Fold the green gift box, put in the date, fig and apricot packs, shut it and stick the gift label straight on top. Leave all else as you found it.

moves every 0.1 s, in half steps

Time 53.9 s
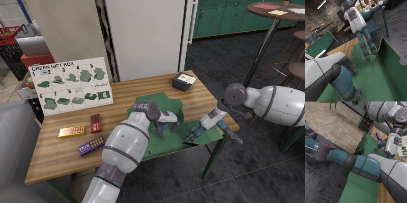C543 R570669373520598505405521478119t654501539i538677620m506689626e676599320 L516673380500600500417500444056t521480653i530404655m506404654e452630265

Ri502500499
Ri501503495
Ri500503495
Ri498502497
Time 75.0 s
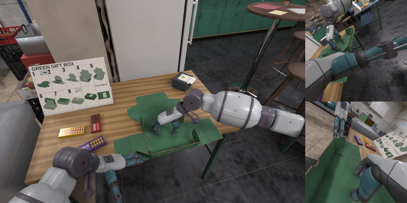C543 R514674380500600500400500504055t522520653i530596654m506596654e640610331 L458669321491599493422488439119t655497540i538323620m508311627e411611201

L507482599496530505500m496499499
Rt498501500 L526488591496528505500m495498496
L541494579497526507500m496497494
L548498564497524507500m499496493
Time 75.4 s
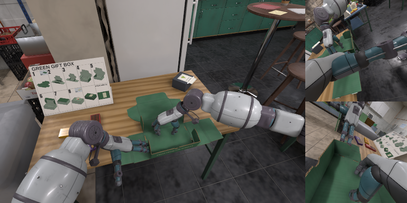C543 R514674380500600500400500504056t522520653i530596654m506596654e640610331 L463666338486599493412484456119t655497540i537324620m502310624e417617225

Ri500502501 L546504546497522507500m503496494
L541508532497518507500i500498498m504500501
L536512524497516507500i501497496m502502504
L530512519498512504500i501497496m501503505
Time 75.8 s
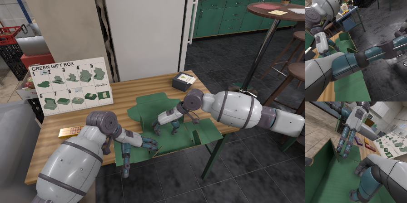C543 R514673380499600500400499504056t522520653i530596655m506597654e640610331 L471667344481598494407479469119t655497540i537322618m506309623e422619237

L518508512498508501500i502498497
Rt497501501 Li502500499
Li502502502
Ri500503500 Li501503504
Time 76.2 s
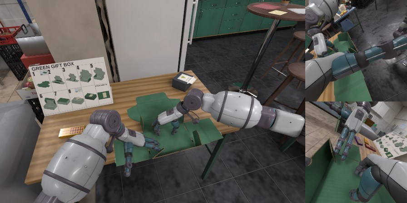C543 R514673380499600500400499504056t521520653i530596655m506597654e640610331 L472667344480598494407479470119t655497540i539322618m506311626e423619239

Li500504506
Li499504506
Li498503504
Li498501501
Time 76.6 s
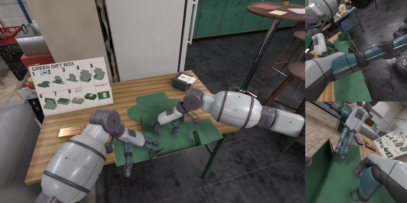C543 R514673380500600500400500504056t521520654i530596655m506597654e640610331 L472667344480598494407479470119t655497540i537326624m506311626e423619239

Li499494492
Rt497500500 Li501494493
Li503494493
Li505495493
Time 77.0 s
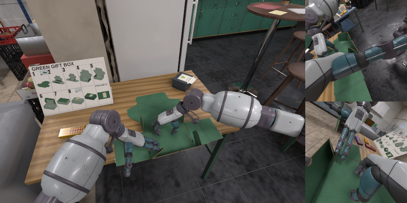C543 R514673380500600500400500504056t521520653i530596655m506597654e640610331 L472667344480598494407479470119t655497540i537321618m506311626e423619239

Li505495492
Li504495492
Li502495492
Li500495492
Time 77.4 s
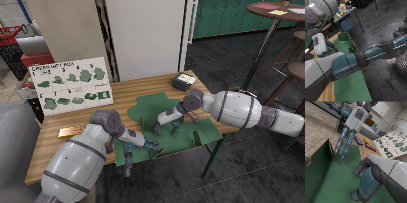C543 R514673380500600500400500504056t521520653i530596655m506597654e640610331 L472667344480598494407479470119t655497540i540319615m506311626e423619239

Li497495492
Ri500503500 Li495495492
Li495495492
Li498495492
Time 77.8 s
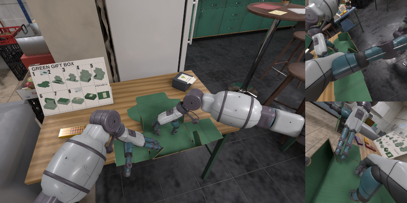C543 R514674380500600500400500504056t521520653i530596654m506597654e640610331 L472667344480598494407479470119t655497540i534315610m506311626e423619239

Rm500499500 Li502496493
Li507499497
Li510503504
Li510504506
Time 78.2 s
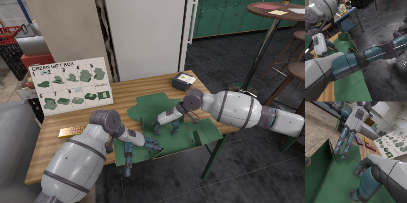C543 R514674380500600500400500504056t521520653i530596654m506597654e640610331 L472667344480598494407479470119t655497540i542317611m506311626e423619239

Li507504504
Li500503503
Rt497500500 Li492505506
Li485510511
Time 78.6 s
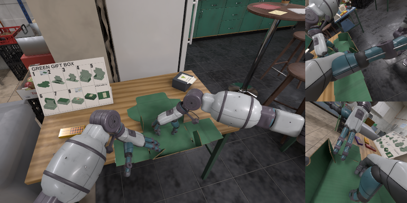C543 R514674380500600500400500504056t521520653i530596654m506596654e640610331 L472667344480598494407479470119t655497540i540322618m506311626e423619239

Li484511512
Li487508508
Rm499499500 L498508504i496503504
Ri500503501 Li509496497
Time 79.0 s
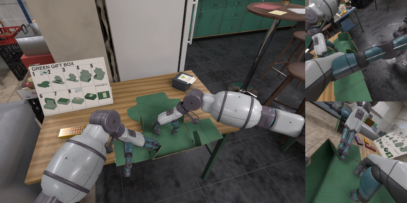C543 R514674380500600500400500504056t521520653i530596654m506596654e640610331 L472668344480598494407479470119t655497540i526331628m506311626e423619239

Li516488488
L501506504i516488486
Ri501503501 Li516491487
Rm501501500 Li513496492
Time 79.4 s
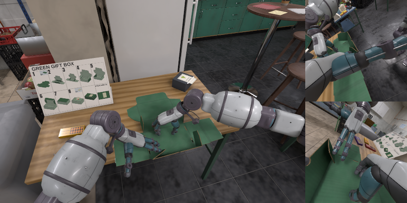C543 R514673380499600500400499504055t521520653i530596655m505595654e640610331 L473668344480598494407479470119t655497540i546318613m506311626e423619239

Li505496492
Li493495493
Li485495493
Li485496494
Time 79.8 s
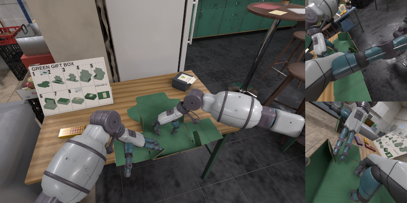C543 R514673380499600500400499504056t521520653i530596655m506596654e640610331 L473668344480598494407479470119t655497540i538314607m506311626e423619239

Ri500503500 Li485500499
L494504506500498500500i490502502
Rt497501501 L476506504501490497500i500503505
Ri500503500 L456506499501480494500i511503505
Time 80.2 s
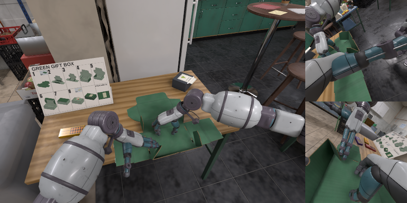C543 R514673380500600500400500504056t521520653i530596655m506596654e640610331 L470668344482598493408480466119t655497540i529317613m506311626e423619238

L448502480503472493500i515503504
L450496459503466493500i508504505
Rt497500500 L457490444503464493500i501504505
L465484441504466492500
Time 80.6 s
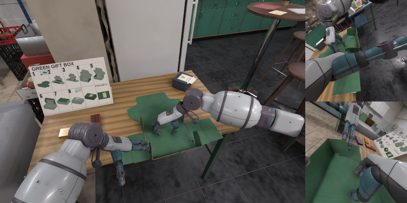C543 R514674380500600500400500504056t521520653i530596654m506596654e640610331 L461666334488599492418486444119t655497540i539322619m506311626e417617223

L481464457506474491500i498501501
L496446476506482491500
L507438493504488492500
L512446499503494493500
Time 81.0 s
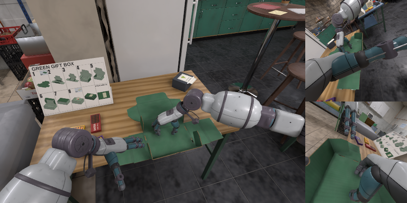C543 R514674380500600500400500504056t521520653i530596654m506596654e640610331 L461654329494600496425493434119t655497540i537323619m506311626e412612211

L508468504501498494500
L502490506501500497500
hold
hold
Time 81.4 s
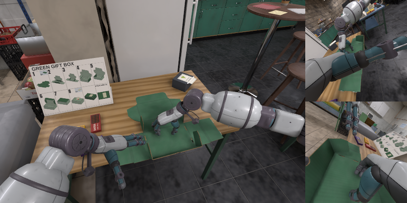C543 R514674380500600500400500504056t521520653i530596654m506596654e640610331 L462651329496600497425495434119t655497540i537323619m506311626e411611210

L506498530500504500500t495509519i497518517m500526520
L516492556499510498500t476519558i493560535m499564529
Ri501502501 L525488584501514497500t445520584i493560530m499561522
L530486598501514497500t411506583i496544515m500540507
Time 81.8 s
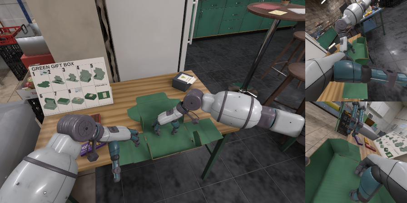C543 R514674380500600500400500504056t521520653i530596655m506596654e640610331 L465649340497600498421496439119t615519615i530381653m505373654e414614221

L532484601501516497500t392486555i499520503
L531482600502516499500i500512501m500508501
L529484601502516499500t461486506i500511500m500508500
L531484602502516499500t490491500i500511500m500510500
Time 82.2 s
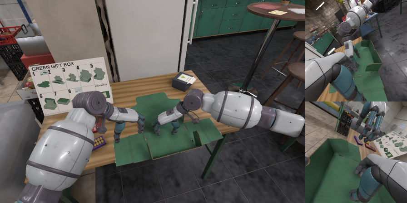C543 R514673380499600500400499504056t522520653i530596655m506596654e640610331 L472644360498600499414498449089t522502654i530399655m506386655e422616243

L530486605502516496500t498491500i500510500m500511500
L527492605504516495500t500491500i500505500m500511500
L520504605504516495500t500490500i500503500m500511500
Ri500503500 L512514603504514495500t500491500m500511500
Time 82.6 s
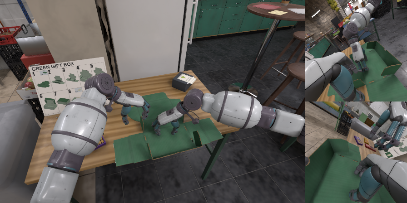C543 R514673380499600500400499504056t522520653i530596655m506596654e640610331 L477643381502600500409502460066t521490654i530406655m506401655e433613265

L506524598504514492500t500491500m500505500
L499534585504512492500t500490500m500504500
L496546555504508495500t500501500i500501500m500501500
L495552528t500493499i500507499m500505499
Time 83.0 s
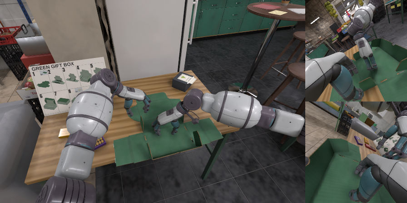C543 R514674380500600500400500504056t522520653i530596654m506596654e640610331 L478649395507600502406508467056t521483654i530407655m506406655e443609279

L494540509t500499500i500501500m500501500
L496520505t500495500i500498500
Lt500497500
hold
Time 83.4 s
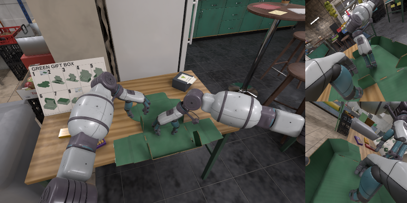C543 R514674380500600500400500504056t521520653i530596654m506596654e640610331 L478652395507600503406507467050t522478654i530407655m506407655e444610279

hold
hold
Ri500502501 L503528508497500507500
L508552509495500513500
L514564507493500514500
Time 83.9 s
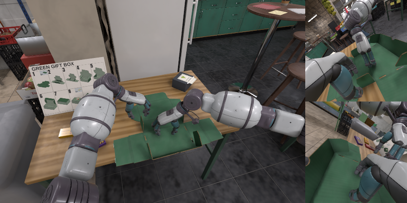C543 R514673380499600500400499504056t521520653i530596655m506596654e640610331 L479657395502600501406503467050t522477653i530407655m506407655e446611280

Rt497500501 L513556508495500513500
L507538507497500509500
Ri500503500
hold
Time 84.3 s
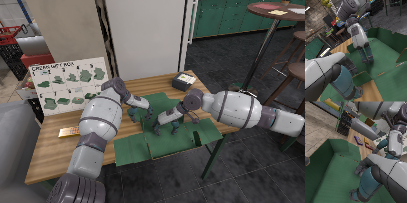C543 R514673380500600500400500504056t521520654i530596655m506596654e640610331 L480664395496600499406495467050t522477653i530407655m506407655e448612282

hold
Lt500498500i500502500m500502500
L501506504t500495500i500505500m500505500
Rt498499500 Lt500495500i500505500m500505500
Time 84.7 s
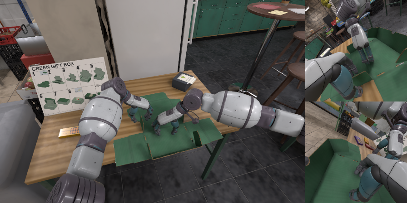C543 R514673380500600500400500504056t521520654i530596655m506596654e640610331 L480664395496600499406496467043t522474653i530410655m506410655e448612282

Lt500495500i500505500m500505500
Lt500496500i500505500m500505500
Lt500496500i500505500m500505500
Lt500496500i500505500m500505500
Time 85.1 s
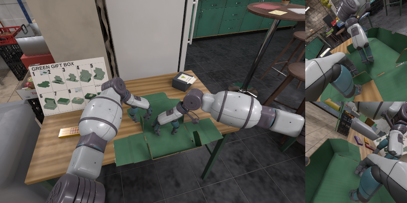C543 R514673380500600500400500504056t521520653i530596655m506596654e640610331 L480664395496600499406496467032t522469653i530416655m506416655e448612282

Lt500495500i500505500m500505500
Lt499495500i500505500m500505500
Lt499495500i500505500m500505500
Lt500495500i500505500m500505500
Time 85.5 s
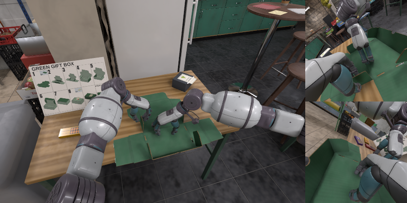C543 R514673380500600500400500504056t521520653i530596655m506596654e640610331 L480664395496600499406496467020t521463654i530423655m506423655e448612282

Rt499499500 Lt500495500i500505500m500505500
Lt500495500i500505500m500505500
Lt500495500i500506500m500505500
Lt500495500i500506500m500505500
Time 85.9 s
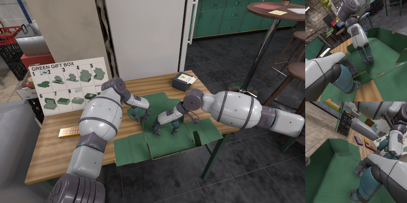C543 R514674380499600500400499504056t522519653i530596655m506596654e640610331 L480664395496600499406496467007t522457654i530429655m506429655e448612282

Rt499500501 Lt500494500i500506500m500506500
Lt500494500i500505500m500506500
Lt500499499i500502499m500501499
Lt501485495i500509496m500505497
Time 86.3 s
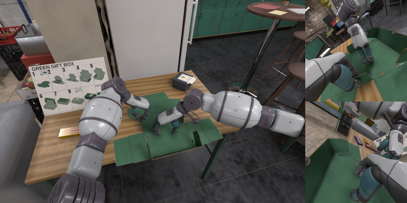C543 R514674380500600500400500504056t522520653i530596655m506596654e640610331 L480664395496600499406496467001t521454654i530434655m506432655e448612282

Lt503471488i499517492m501509495
Lt505462481i499524488m501513493
Lt505463482
Lm500514493
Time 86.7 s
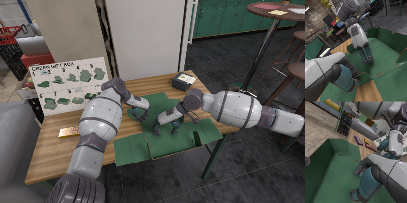C543 R514674380500600500400500504056t522520653i530596655m506596654e640610331 L480664395496600499406496467000t521451653i529435654m506433654e448612282

hold
L498502504500500500500
L500494493510500500500
L503486479519500504500
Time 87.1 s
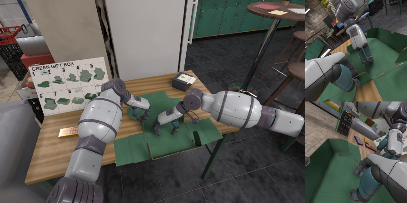C543 R514674380500600500400500504056t522520653i530596655m506596654e640610331 L481663394495600503406497467000t521451653i529435654m504433654e447613280

L502482467525500505500
L504484463527500504500
L506490459526500502500e456528421
L510494457526500502500
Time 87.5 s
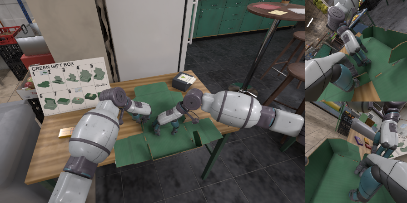C543 R514674379500600500400500503056t522520653i530596655m506596654e640610331 L482660387492597523406500467000t520451653i529435654m504434654e439619264

Rt499501500 L511500456524500503500
L512506453522500504500
Ri499502500 L513516455522500504500
Rt498501501 L513524455522500504500
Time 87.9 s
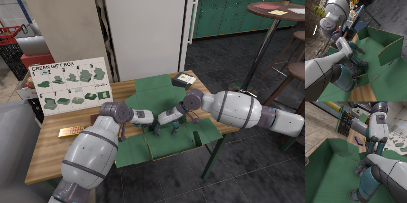C543 R514674379499600500400499503056t523520653i530597655m506596654e640610331 L484659380488590542406502467000t519451653i529435654m504434654e433625249

L512532458519500504500
L512540461518500505500
Ri499501500 L510546464518500505500
L508550468515500504500
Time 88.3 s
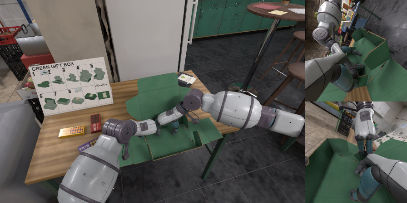C543 R514674379500600500400500504056t522520653i530597654m506596654e639610331 L486662372484581556406504467000t517451652i529435654m504434654e431629234

Ri499500500 L504552478511500502500
L501552487507500503500
L498544497501500502500
L494536506
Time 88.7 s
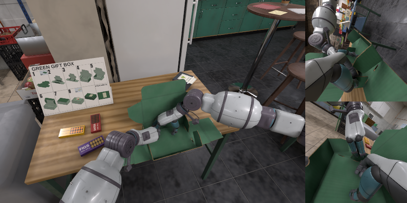C543 R514674379500600500400500504056t521521653i529598654m506596654e639610331 L488665368483576562405504468000t517451652i529435654m504434653e431632226

Rt500499500i500499501
Ri501499501
R504538502t500497501i501501501m500502501
R507512500t500493500i501506500m499506500
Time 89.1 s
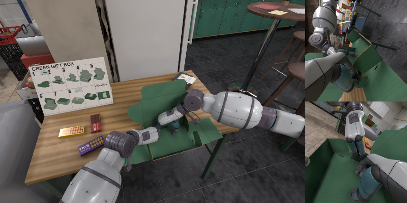C543 R514673379499600500400499504056t521521653i529598655m506598655e640610331 L488665368483576562405505468000t517451652i529435654m504434653e431632226

R514480495499498503500t500487501i501510500m499511500e528488498
R520442494t501481500i501514500m500512500e539472505
R527410494501496504500t500486500i500511500m500510500e544458509
R546412483t500491500i500509500m500509500
